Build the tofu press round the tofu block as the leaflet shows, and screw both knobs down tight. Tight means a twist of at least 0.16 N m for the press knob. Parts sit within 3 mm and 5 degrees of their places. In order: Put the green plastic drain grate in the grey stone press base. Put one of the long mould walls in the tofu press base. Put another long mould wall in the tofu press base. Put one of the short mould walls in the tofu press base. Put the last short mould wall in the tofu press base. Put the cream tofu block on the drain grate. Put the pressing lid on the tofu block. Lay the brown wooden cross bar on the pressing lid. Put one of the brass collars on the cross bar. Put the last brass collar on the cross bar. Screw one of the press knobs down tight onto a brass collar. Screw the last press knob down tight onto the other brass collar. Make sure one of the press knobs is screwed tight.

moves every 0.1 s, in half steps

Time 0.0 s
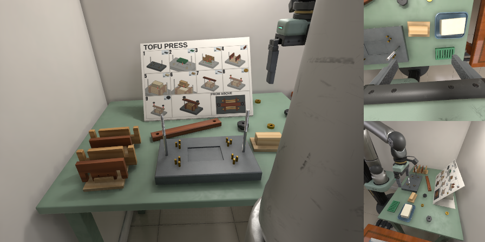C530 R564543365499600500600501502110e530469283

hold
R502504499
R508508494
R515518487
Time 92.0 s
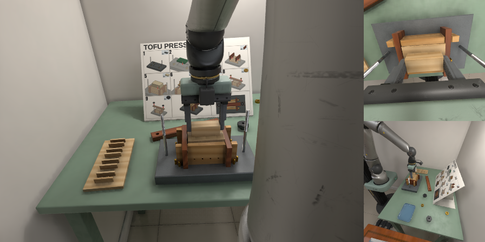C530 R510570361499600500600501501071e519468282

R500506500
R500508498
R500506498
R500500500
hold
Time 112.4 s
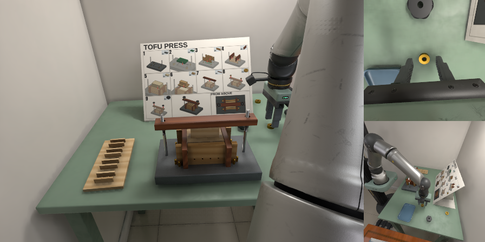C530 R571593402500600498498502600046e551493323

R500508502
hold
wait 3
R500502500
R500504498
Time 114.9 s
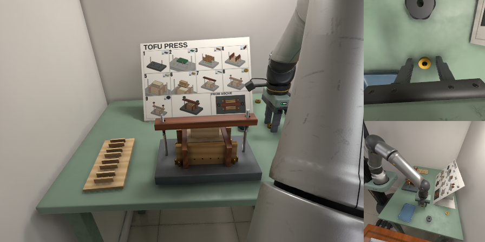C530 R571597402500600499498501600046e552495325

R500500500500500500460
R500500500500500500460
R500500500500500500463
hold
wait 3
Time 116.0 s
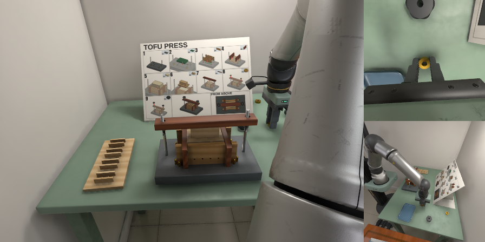C530 R571595402500600499498501600021e552494324

R500480500
R498484500
R500486500
R500490500
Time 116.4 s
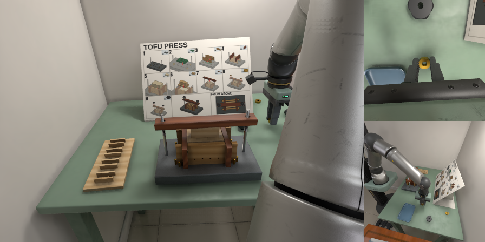C530 R571592402500600499498501600021e551493323

R498494500
hold
hold
hold
R500496500
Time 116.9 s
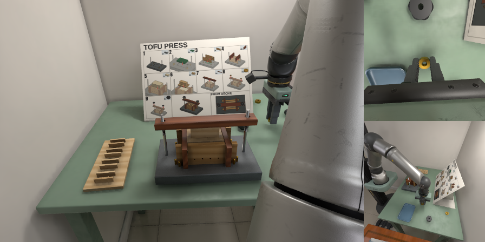C530 R571591402500600499498501600021e551493323

R499492498
R495486497
R491480496
R487472495
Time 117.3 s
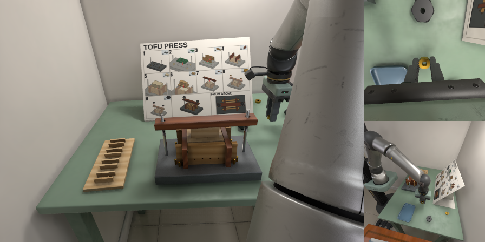C530 R569587401500600499498501600021e550491321

R483464494
R480456491
R478452491
R473442492
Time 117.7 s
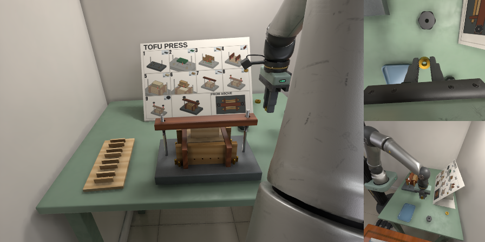C530 R564577399500600499498501600021e547487317

R469436491
R466438488
R462444485
R455456481
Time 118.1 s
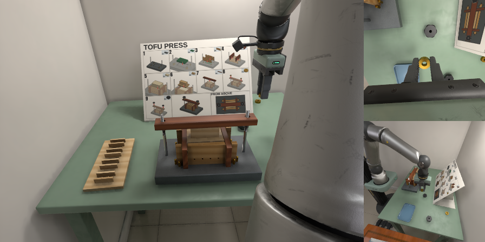C530 R556564396500600499498501600021e541481311

R447468479
R440476477
R436480475
R435482472
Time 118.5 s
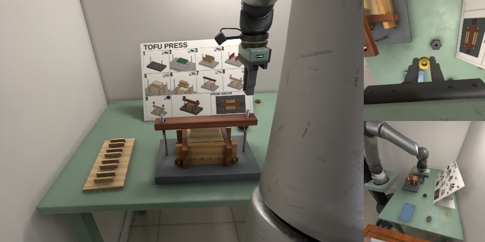C530 R543559391500600499498501600021e535476304

R433484470
R433484470
R435482470
R437484473
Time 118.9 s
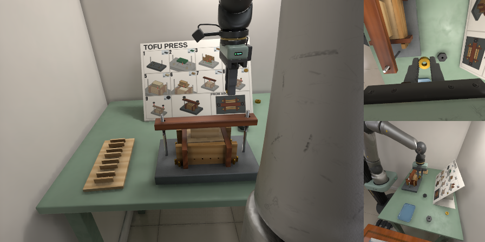C530 R528555384500600499498501600021e529473297

R436484475
R433484478
R433484480
R435484478
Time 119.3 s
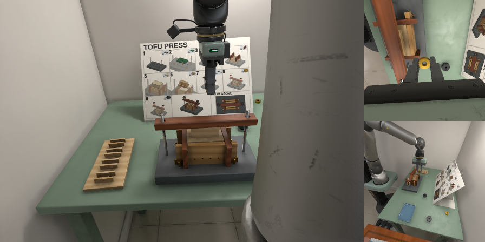C530 R515552380500600499498501600021e524471292

R436486475
R436486475
R438488475
R437490471
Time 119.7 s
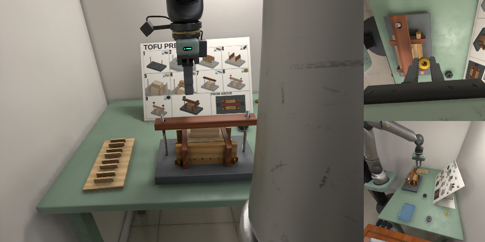C530 R499549373500600499498501600021e520469288

R438492465
R445494462
R453494464
R462496468
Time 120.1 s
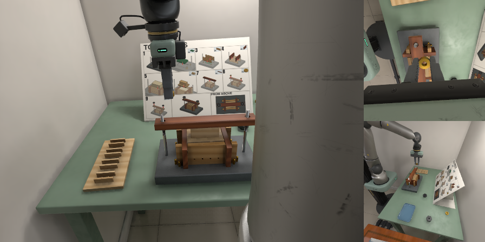C530 R488547365500600499498501600021e517468283

R470498472
R480506481
R488512491500502502500
R493512496
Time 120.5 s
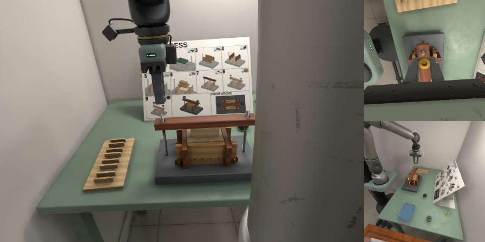C530 R484549362500600498499502600021e516468280

R497508497500500500500
hold
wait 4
R502502500
R501502502
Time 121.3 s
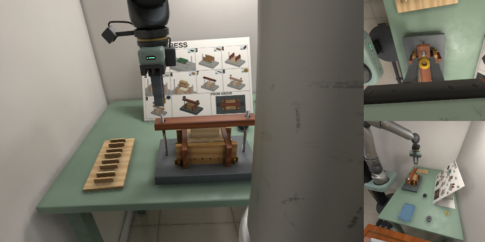C530 R483550362500600499498501600021e516468280

R501504502
R502506500
R502510500
R500512500
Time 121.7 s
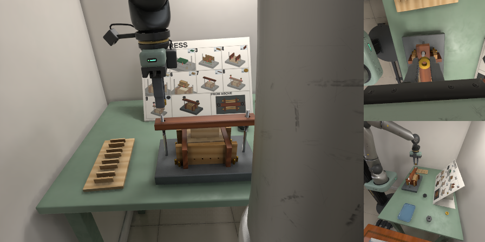C530 R484551362500600498498502600021e516468281

R498514500
R498514500
R500514500
R500514500
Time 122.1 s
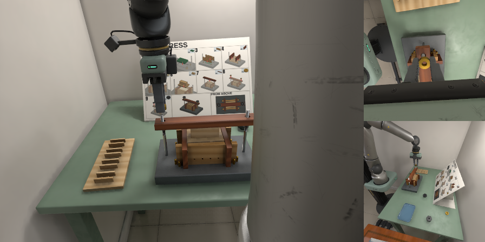C530 R484555362500600498498502600021e517468282

R500512500
R500510500
R500506498
R500504500
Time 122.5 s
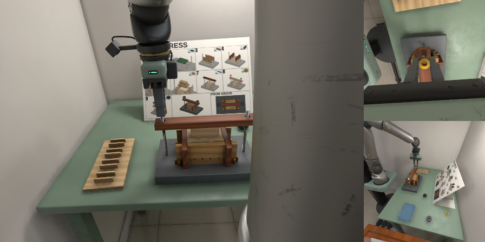C530 R484557362500600498498502600021e517468283

hold
hold
hold
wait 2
R499500498
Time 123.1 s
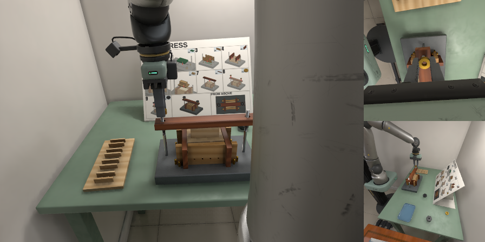C530 R483557362500600498498502600021e517468283

hold
R499502498
hold
R498504500
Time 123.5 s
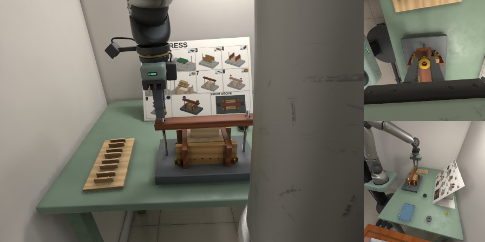C530 R483557361500600499498501600021e517468283

R500506500
R500506500
R500504500
R500504500
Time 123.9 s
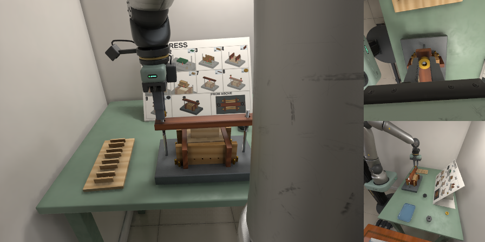C530 R483559361500600499498501600021e517468283

R500504500
R500504500
R502506499
R502506500
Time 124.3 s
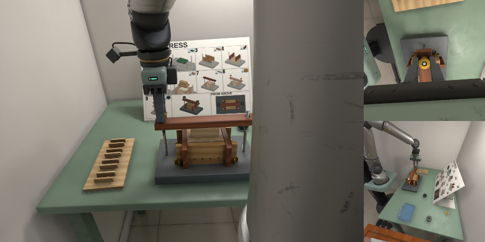C530 R483560361500600498498502600021e517468284

R500504502
R498504500
R500504500
R500504500
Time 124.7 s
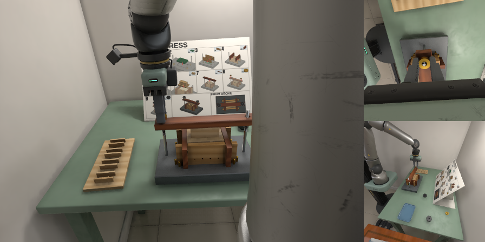C530 R483561361500600499498501600021e517468284

R500506500
R500506500
R500504500
R498504500
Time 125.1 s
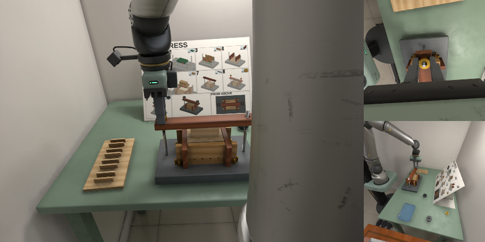C530 R483562361500600499498501600021e517469285

R498504500
R500504498
R500504498
hold
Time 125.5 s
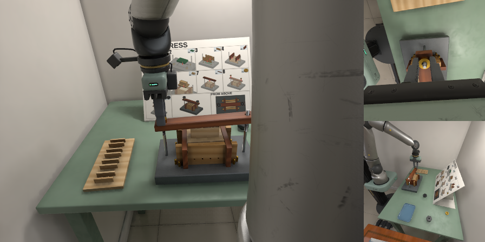C530 R483563361500600498498501600021e517469285

hold
R500500500500500500523
hold
hold
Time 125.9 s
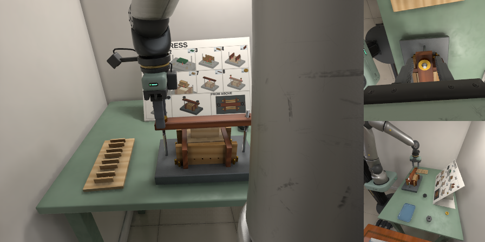C530 R483563361500600498498502600044e517469285

hold
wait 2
R500496502
R498490501
R500480502
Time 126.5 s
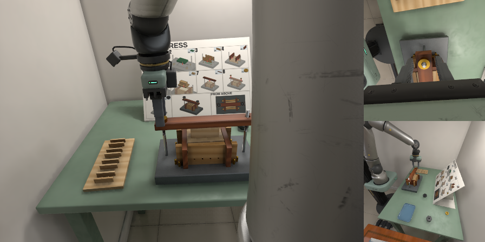C530 R483561361500600498498502600044e517469285

R500468502
R500458502
R500454500
R502460499
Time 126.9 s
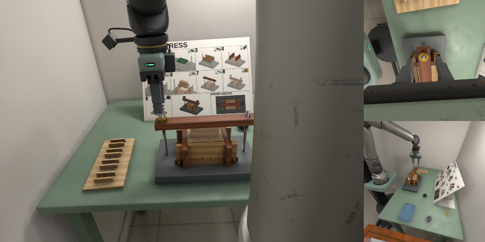C530 R483552361500600499498501600044e516468281

R502470499
R500478498
R500486498
R500494500
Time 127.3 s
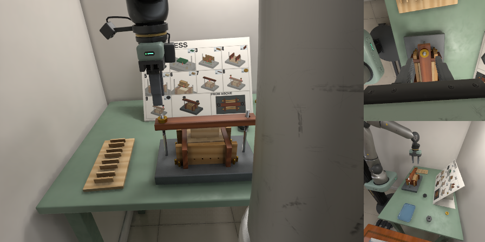C530 R483548361500600499498501600044e516468279

hold
hold
B500497500
B500489500
B500478500
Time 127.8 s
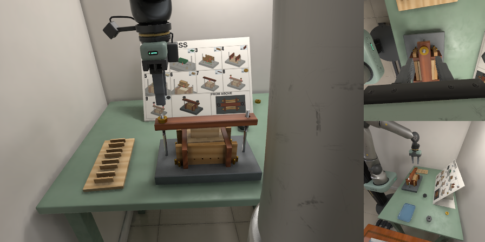C530 R486548361500600499498501600044e518468279

B500466500
B499456500
B499448500
B500442500
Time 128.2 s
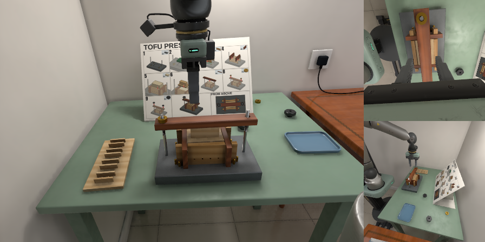C530 R507548361500600499498501600044e537468279

B499438500
B499436501
B500437501
B499440500
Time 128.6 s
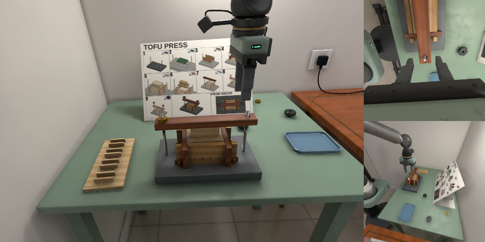C530 R535548361500600498498502600044e565468279

B499446500
B500453500
B500461500
B499471500
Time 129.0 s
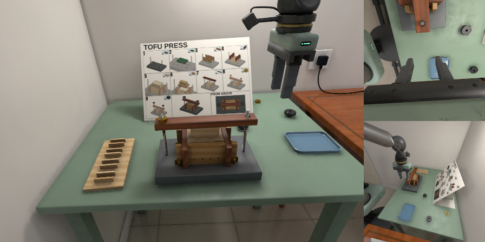C530 R553548361500600498498501600044e586468279

B499483500
hold
hold
hold
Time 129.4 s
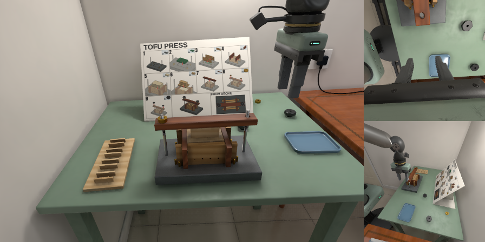C530 R557548361500600499498501600044e591468279

hold
hold
R501500502
R504500507500502500500
R509504512500504502500
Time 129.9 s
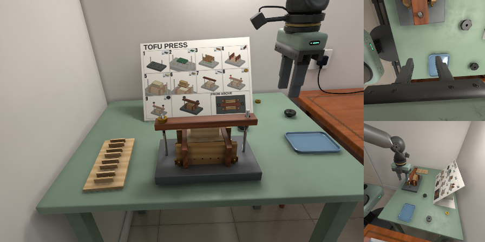C530 R558548362500600498499502600044e591468280

R512508519501506502500
R516510528501508502500
R518512535501508504500
R525516541501510504500
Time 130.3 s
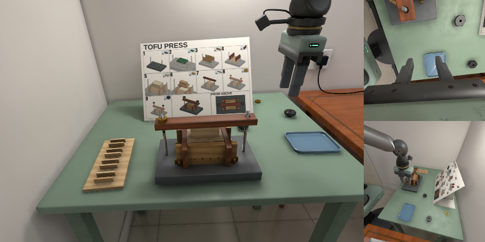C530 R562550369497600499505501600044e592468284

R529518544501512504500
R533518551503514507500
R536518558503516507500
R537520562503518507500
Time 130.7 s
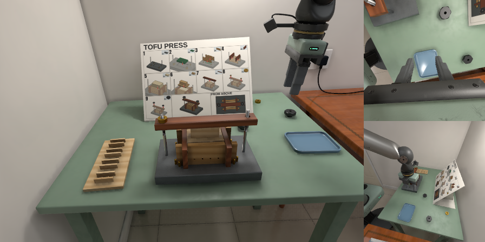C530 R569554379493600501515500599044e595471293

R538524565503518507500
R541522563502518509500
R539522563502518509500
R541522563503516507500
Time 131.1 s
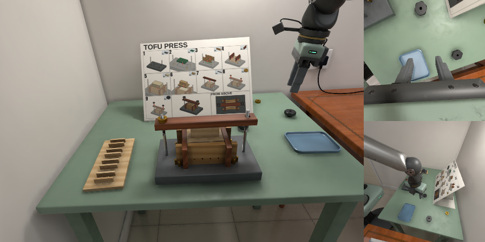C530 R579559395486599503530501595044e599475304

R540522565503516507500
R538522565503518507500
R536524564503518507500
R526526564503516507500
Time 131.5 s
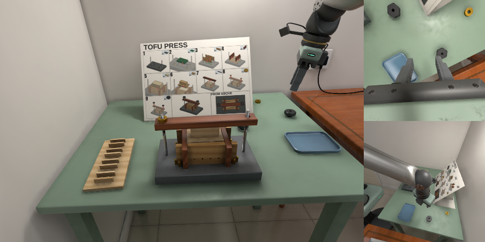C530 R587565409482598507542502591044e604482316

R514528563503512505500
R501530566505510505500
R492532570505508505500
R485532571503508505500
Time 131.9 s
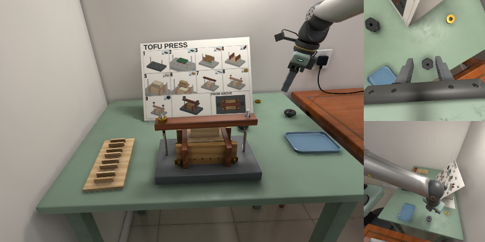C530 R587570422479597510548501588044e606491328

R481530572503508505500
R483528572505508505500
R485530572505508505500
R487530571503506503500
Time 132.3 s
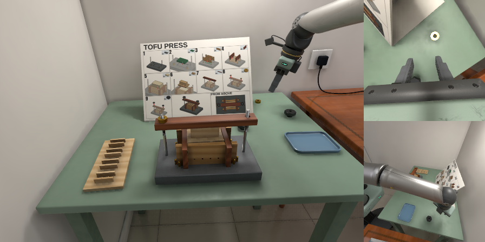C530 R583578440476596514554502584044e604504341

R486532567503506503500
R486534550503506503500
R485536538503504503500
R486536525
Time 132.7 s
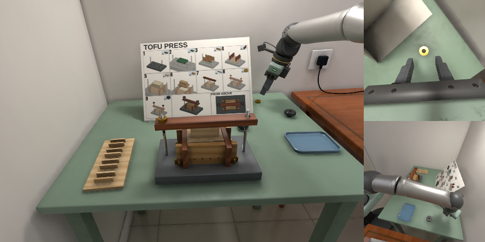C530 R580586450474595516557501582044e601518350

R486536515
R488530509
R488524505
R493516503
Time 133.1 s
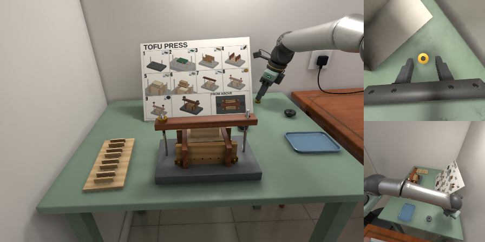C530 R578592452474595517557501582044e599523352

R496508499
R498504500
hold
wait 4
R500500502
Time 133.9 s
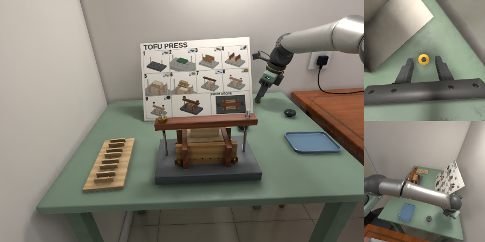C530 R577593452474595517557501582044e599524353

R497500503
R497504503
R497504503500502502500
R496504501
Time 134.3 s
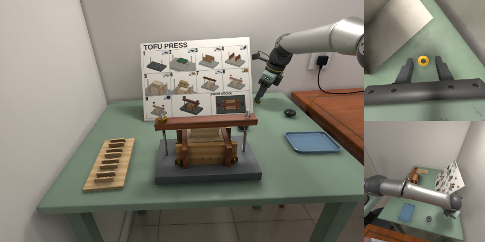C530 R577593453474595517557501582044e599525353

R496504501
R495504503
R495506503
R496506501
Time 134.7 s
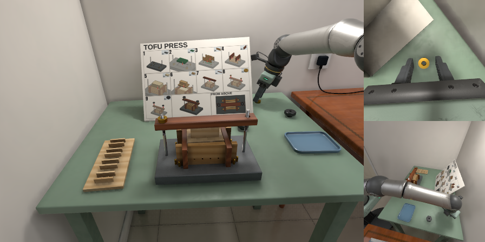C530 R576594453474595517557502582044e598526354

R496504501
R498504501
R498506501
R498506501
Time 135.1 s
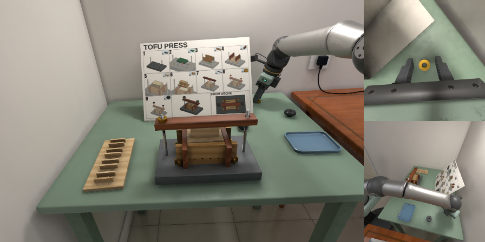C530 R575595454474595517557502582044e598527354

R498504501
R500506500
R502506500
R502506500
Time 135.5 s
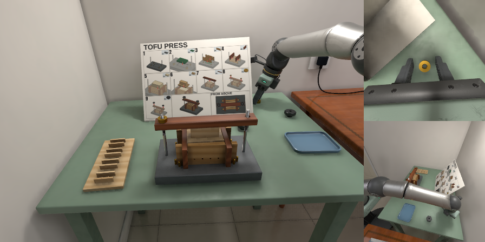C530 R575597454474595517557502582044e598527354

R500506500
R500500500
hold
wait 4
R500500498
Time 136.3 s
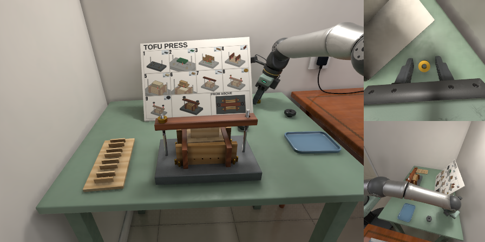C530 R575597454474595517557501582044e598527354

R501500496
R503500497
R503500497
hold
